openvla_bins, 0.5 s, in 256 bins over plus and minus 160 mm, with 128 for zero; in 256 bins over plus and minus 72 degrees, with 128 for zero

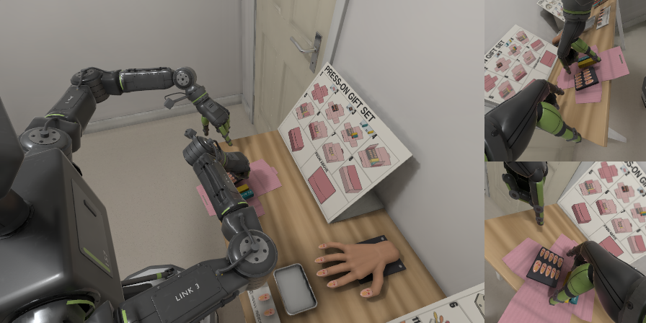R -25 48 878, 1 64 77, 84 -42 34, 65, tips 15 -8 124, 15 101 125, 6 43 74, -10 40 66, -21 39 60. L -84 -83 947, 10 67 73, -81 -37 45, 63, tips 15 6 125, 15 -100 126, 6 -44 74, -10 -40 66, -22 -39 59. Base. Camera 1548, -2 -64 -77

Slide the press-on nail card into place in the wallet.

120 124 154 129 123 122 171 128 128 128 128 128 128 128 128 128 128 128 128 128 128 128 128 128 128 128 128 128 166 128 128 128 128 128 128 128 128 128 128 128 128 128 128 128 128 128 128
